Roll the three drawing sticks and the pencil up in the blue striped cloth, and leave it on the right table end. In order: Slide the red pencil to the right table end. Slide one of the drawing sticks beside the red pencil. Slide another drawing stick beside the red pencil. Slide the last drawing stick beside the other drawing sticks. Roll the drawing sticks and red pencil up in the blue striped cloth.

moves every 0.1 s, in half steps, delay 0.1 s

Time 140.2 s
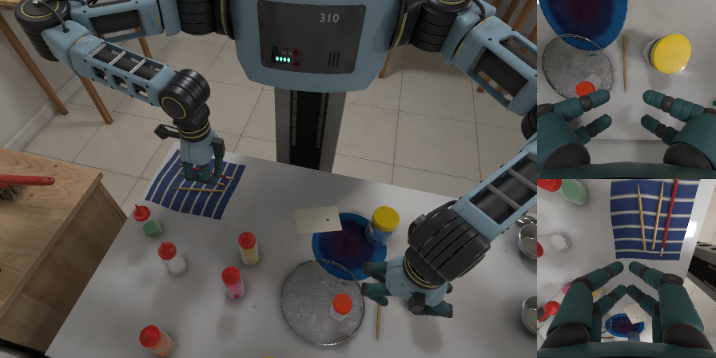C554 R457647361500600497525503597006t519489631i519511631m481507630r481493630e394581402 L547654293499600502595501470035t519525610i519474610m481474611r481526611e607593343

Lt500495500i500504499m500503499r500497499
Lt500495500i500505500m500504500r500496500
Lt500495500i500505500m500505500r500495500
Lt500495500i500505500m500505500r500495500
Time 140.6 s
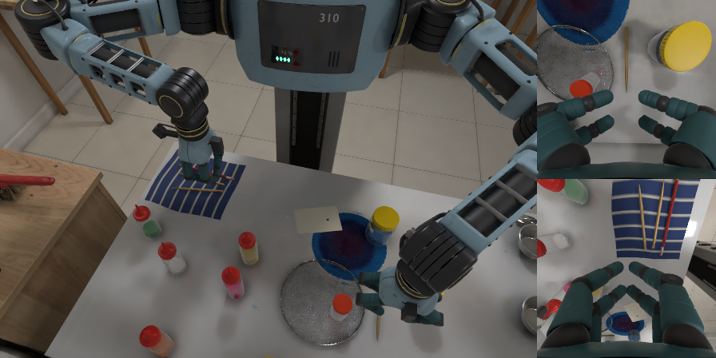C554 R457646360501600497525503597006t519489631i519511631m481507630r481493630e394581402 L545659291499600501595501470025t519520609i519479609m481477609r481523609e605595342

Lt500495500i500505500m500505500r500495500
Lt500495500i500505500m500505500r500495500
Lt500495500i500505500m500505500r500495500
Li500505500m500505500r500495500
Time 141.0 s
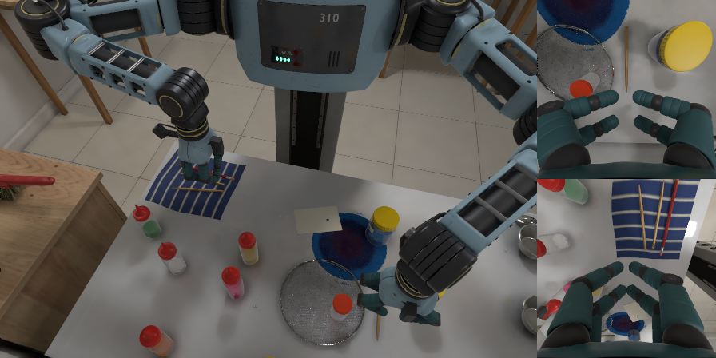C554 R457646360501600497525503597006t519489631i519511631m481507630r481493630e394581402 L545659291499600501595501470013t519513609i519484609m481483609r481517609e605595342

Li500504500m500505500r500495500
Lt500502506i500505502m500504502r500496502
Lt500493504i500505502m500505502r500495502
Lt500493504i500505502m500505502r500495502
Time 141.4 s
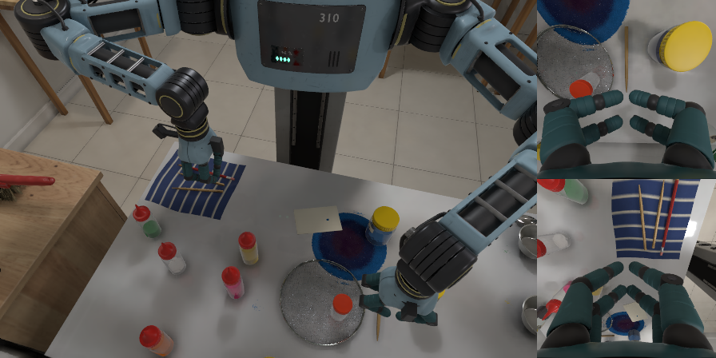C554 R457646360501600497525503597006t519489631i519511631m481507630r481493630e394581402 L545659291499600501595501470005t519511611i519489609m481488610r481511610e605595342

Lt500493504i500505502m500505502r500495502
Lt500493504i500505502m500505502r500495502
Lt500493503m500505501r500495501
Lt500494503i500505501m500505501r500495501
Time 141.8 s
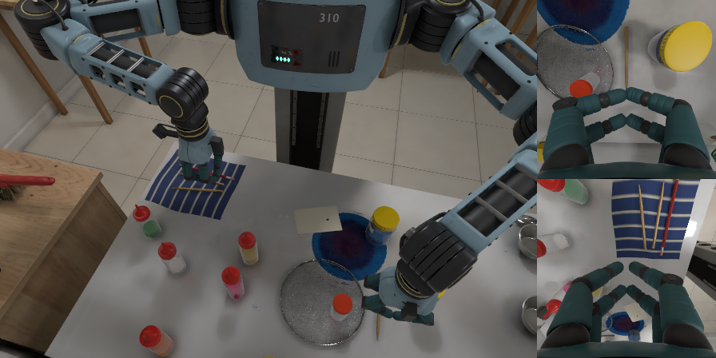C554 R457646360501600497525503597006t519489631i519511631m481507630r481493630e394581402 L545659291499600501595501470000t519505618i519493614m481493613r481507613e605595342

Lt500498504i500505501m500505501r500495501
Lt500500505i500505501m500505501r500495501
Lt500503505i500505501m500505501r500495501
Lt500504505i500505501m500505501r500495501
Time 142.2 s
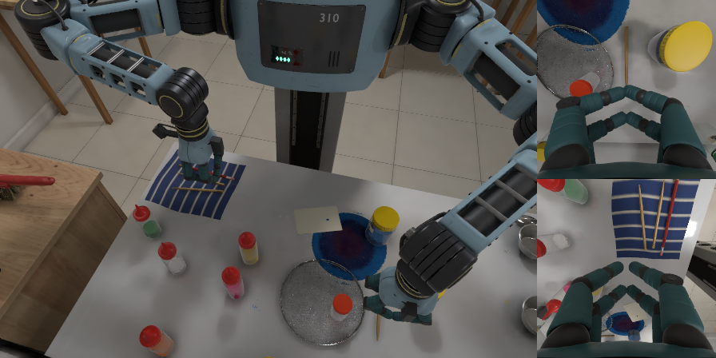C554 R457646360501600497525503597006t519489631i519511631m481507630r481493630e394581402 L545659291499600501595501470000t519503624i519492618m481494617r481506617e605595342

Lt500505505i500505501m500505501r500495501
Li500505501m500505501r500495501
Li500505501m500505501r500495501
Li500504501m500505501r500495501
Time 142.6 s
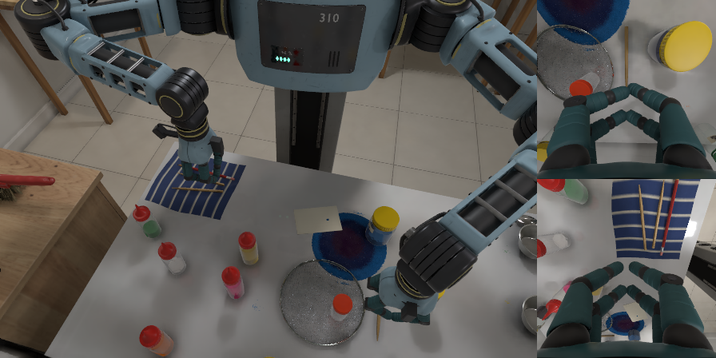C554 R457646360501600497525503597006t519489631i519511631m481507630r481493630e394581402 L545659291499600501595501470000t519509630i519497620m481494621r481506621e605595342

Lt500502501i500501502m500503501r500497501
Lt500513504i500490507m500490508r500510508
Lt500529505i500464514m500470511r500530511
Lt500541502i500450512m500451509r500549509
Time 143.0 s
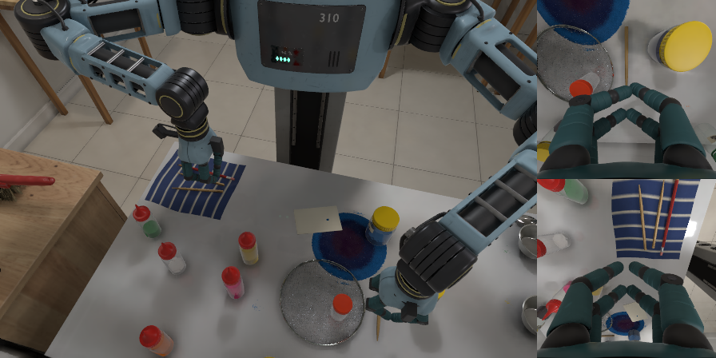C554 R457646360501600497525503597006t519489631i519511631m481507630r481493630e394581402 L545659291499600501595501470000t519513632i519498623m481492625r481507625e605595342

Lt500542497i500445504m500451502r500549502
Lm500464497r500537497
Lt500516496i500477496
Li500490497m500491497
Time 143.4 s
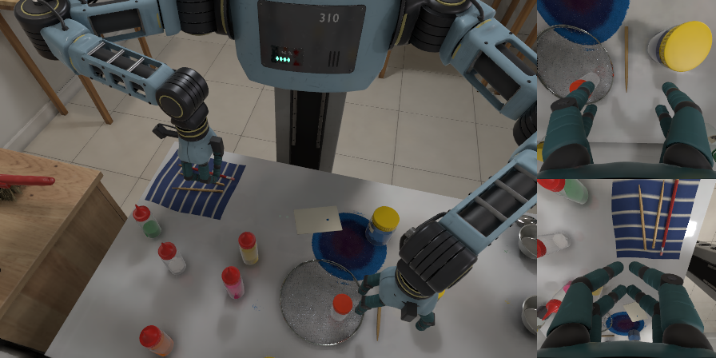C554 R457646360501600497525503597006t519489631i519511631m481507630r481493630e394581402 L545659291499600501595501470100t519559633i519444634m481443634r481557634e605595342

hold
Lt500490499i500509499m500509499r500491499
L503500501500498500500t500489500i500512500m500511500r500489500
L502502499t500489500m500511500
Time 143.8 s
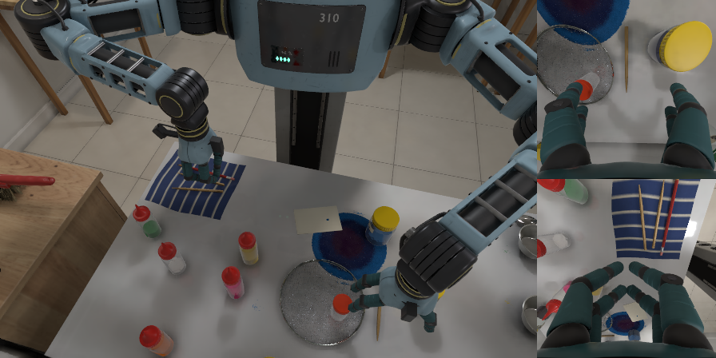C554 R457646360501600497525503597006t519489631i519511631m481507630r481493630e394581402 L545659291499600501595501470112t519563632i519436632m481436631r481564632e605595342

L502504499t500489499i500510499m500511499r500490499
L500508500t500489499i500510499m500511499r500490499
L501514502t500489500i500511500m500511500r500490500
L499522503t500488500i500512500m500512500r500489500
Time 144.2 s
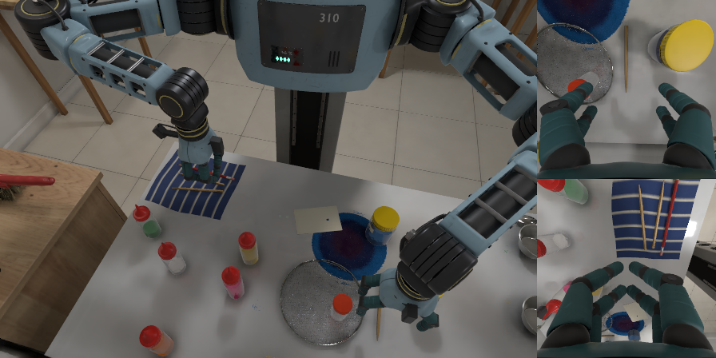C554 R457646360501600497525503597006t519489631i519511631m481507630r481493630e394581402 L545660291499600501596501471082t519548631i519450631m481451631r481551631e605595342

L499532503t500487500i500512500m500513500r500488500
L501540502t500488500i500511500m500512500r500489500
L501548502t500488500i500512500m500512500r500489500
L502552504t500488500i500512500m500512500r500488500
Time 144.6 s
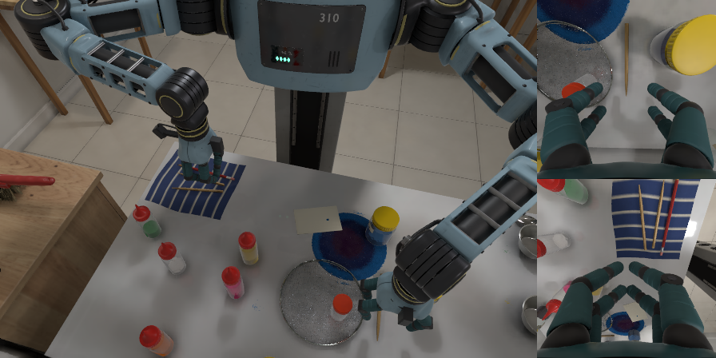C554 R457646360501600497525503597006t519489631i519511631m481507630r481493630e394581402 L545666291499600501596501471051t519532631i519464631m481466631r481537631e604598342

L499554503t500488500i500512500m500512500r500488500
L501550502t500488500i500512500m500512500r500487500
L501542502t500488500i500513500m500512500r500487500
L501532502t500495500i500513500m500512500r500487500
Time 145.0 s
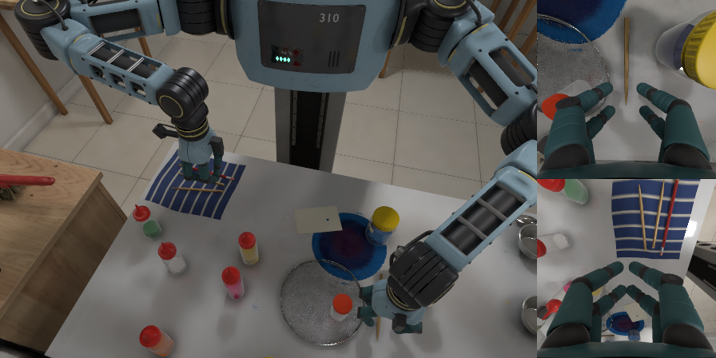C554 R457646360501600497525503597006t519489631i519511631m481507630r481493630e394581402 L545674291499600501596501471023t519517631i519478631m481479631r481523631e603601342

L499518503t500495500i500506500m500505500r500489500
Li500506500m500505500r500494500
Lt500497499i500504499m500503499r500497499
Lt500494497i500511496m500510496r500492496
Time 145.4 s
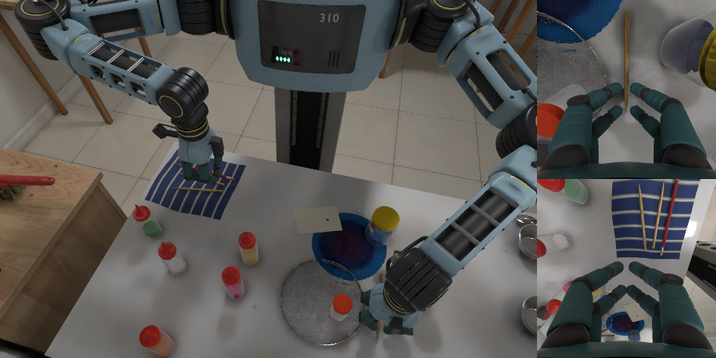C554 R457646360501600497525503597006t519489631i519511631m481507630r481493630e394581402 L545678291499600501596501471009t519511631i519486631m481487631r481512632e602602342

Lt500499500i500502500m500502500r500498500
Lt500501501
L505504504
L505512506
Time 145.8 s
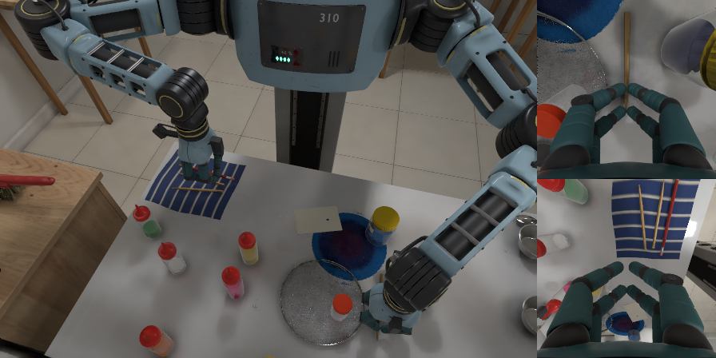C554 R457646360501600497525503597006t519489631i519511631m481507630r481493630e394581402 L545678291499600501596501471002t519509631i519491631m481491631r481509631e602602342

L505516506
L505516506e499500498
L502512504
L501510502
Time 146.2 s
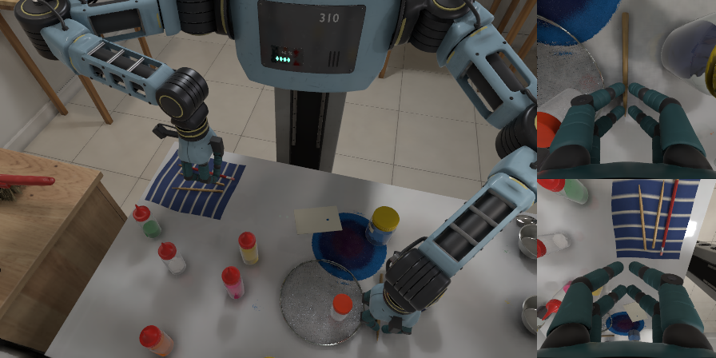C554 R457646360501600497525503597006t519489631i519511631m481507630r481493630e394581402 L546680292499600501596501471004t519510631i519490631m481490631r481510631e603603343

R501498502
hold
hold
L500500496500498500500
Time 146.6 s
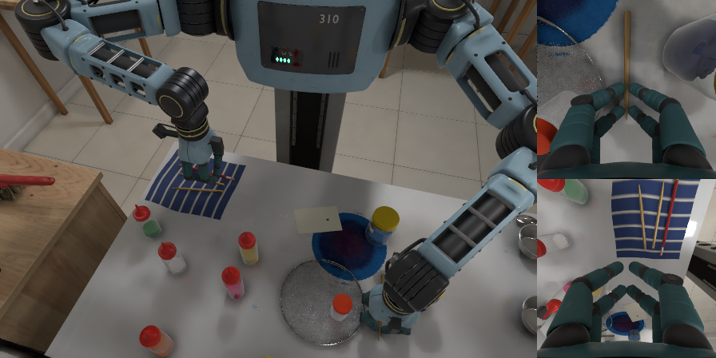C554 R457646360501600497525503597006t519489631i519511631m481507630r481493630e394581402 L546681292499600501596501471004t519510631i519490631m481490631r481510631e602603342

L500500487
L498500479500496500500r500501500
L496500471
L496500466500496500500r500501500
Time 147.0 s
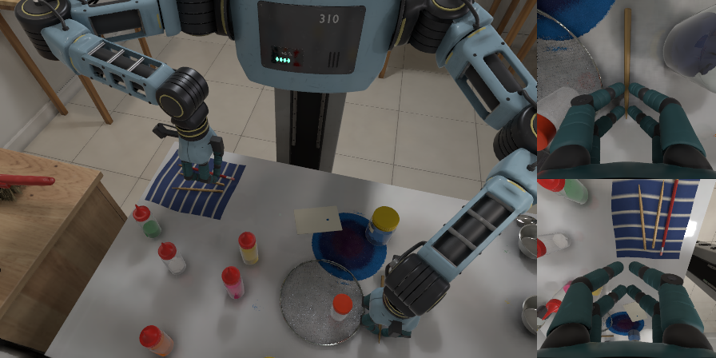C554 R457646360501600497525503597006t519489631i519511631m481507630r481493630e394581402 L546681290499600501596501472004t519510631i519490631m481490631r481509631e601603342

L495498464500496500500i500499500r500501500
L497498463498496501500
L497498463498494501500r500501500
L501500466497492499500
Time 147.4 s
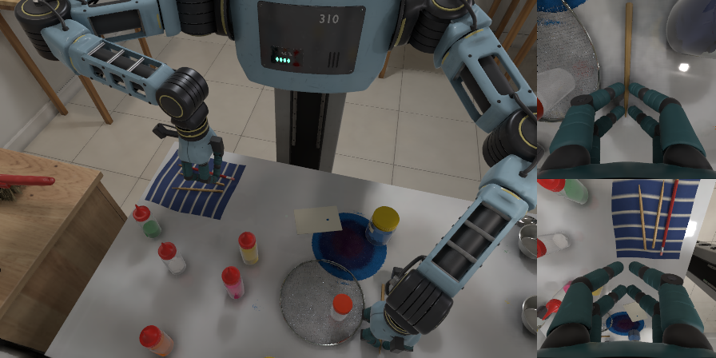C554 R457646360501600497525503597006t519489631i519511631m481507630r481493630e394581402 L545681284499600501597502474004t519510631i519490631m481490631r481510631e596603340

L505500470497488499500
L513500473499484498500
L516500474500482500500
L520500474500480500500
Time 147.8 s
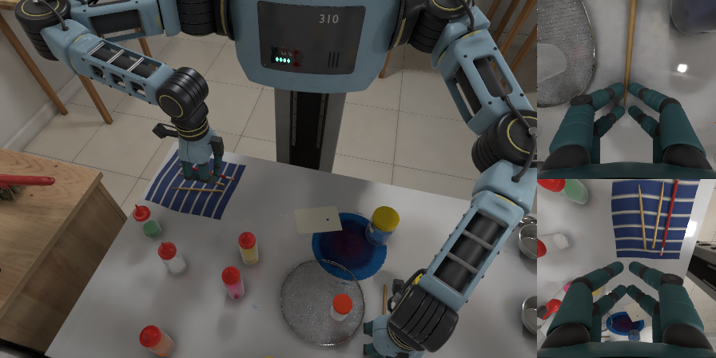C554 R457646360501600497525503597006t519489631i519511631m481507630r481493630e394581402 L545681278499600501598501480004t519510631i519490631m481490631r481511631e591604339

L519500477498480501500
L518500482498482501500m500499500
L513500486497486499500
L509500491
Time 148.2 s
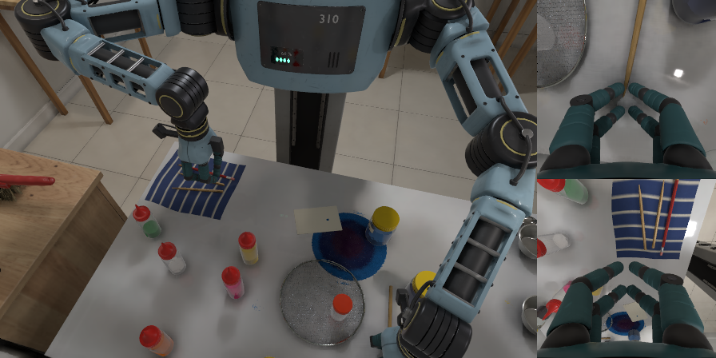C554 R457646360501600497525503597006t519489631i519511631m481507630r481493630e394581402 L549681273498600501600502491004t519510631i519490631m481490631r481510631e589604338

L504500495500496500500
hold
hold
hold
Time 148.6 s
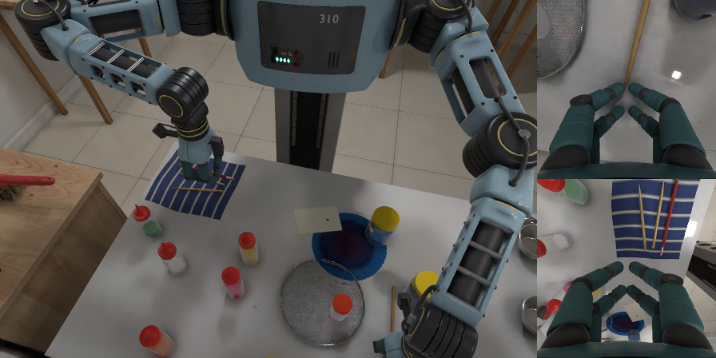C554 R457646360501600497525503597006t519489631i519511631m481507630r481493630e394581402 L550681272498600501600502495004t519510631i519490631m481490631r481511631e587604338

hold
L501494506499504498500t500505500i500496500m500496500r500504500
L500490513499510498500t500506500r500505500
L501486524500516500500t500504500m500497500r500504500
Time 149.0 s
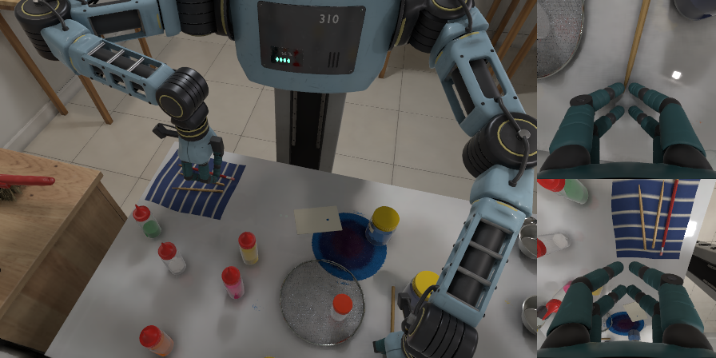C554 R457646360501600497525503597006t519489631i519511631m481507630r481493630e394581402 L550681272499600501600501495006t519511631i519489631m481489631r481511631e588604338

L504486534500520500500t500501500r500501500
L506490542500520500500t500499500
L508494547500520500500
L509498552501518502500
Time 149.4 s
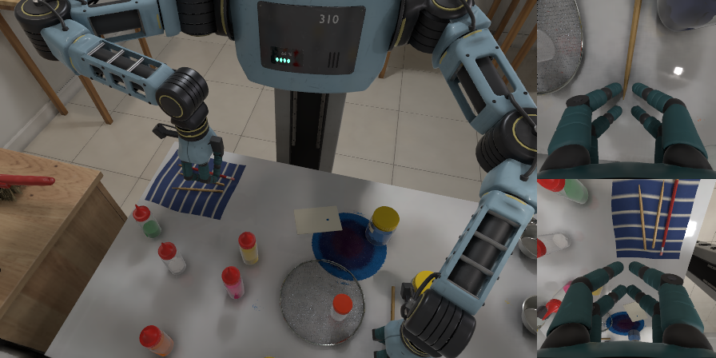C554 R457646360501600497525503597006t519489631i519511631m481507630r481493630e394581402 L550679277499600500599501484013t519515631i519486631m481486631r481514631e594603339

L509502552501516502500
L508506543
L507508532
L505508518
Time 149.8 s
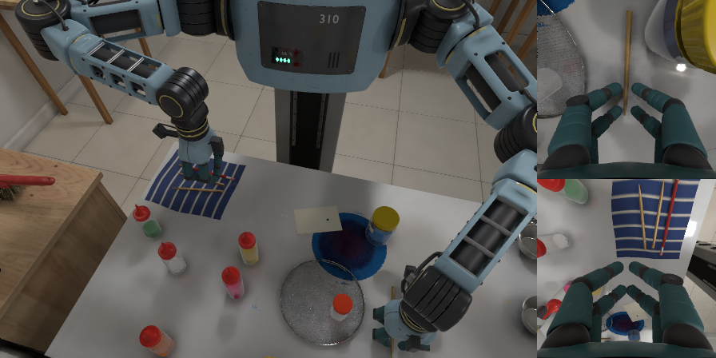C554 R458646360501600497525503597006t519489631i519511631m481507630r481493630e394581402 L551680285499600500597501475012t519514631i519486631m481486631r481514631e603602343

L503504510
hold
hold
hold
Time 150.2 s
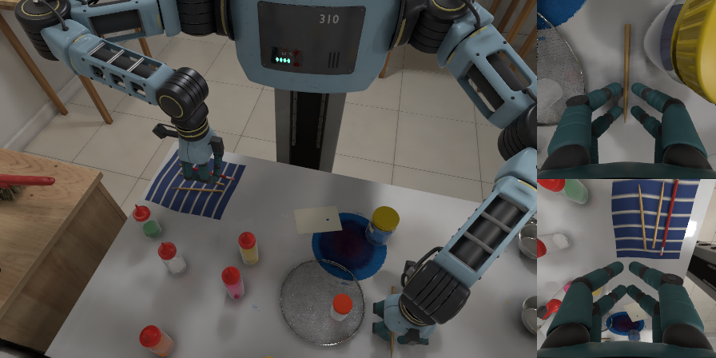C554 R457646360501600497525503597006t519489631i519511631m481507630r481493630e394581402 L552681287499600500597501475012t519514631i519486631m481486631r481514631e603603343

L501502502t500495500i500505500m500505500r500495500
hold
L501502502t500495500i500505500m500505500
Lt500495500i500505500m500505500r500495500
L501500502t500495500i500505500m500505500r500495500
